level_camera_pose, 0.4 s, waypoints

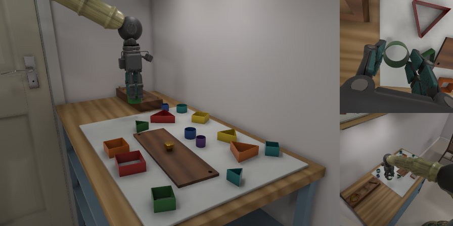R -140 240 959, 0 100 -1, 33 -1 -95, 53. Base. Camera 358, -1 32 95, 100 2 0
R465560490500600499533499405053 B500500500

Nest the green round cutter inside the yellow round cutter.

R458560526500600500533500405049
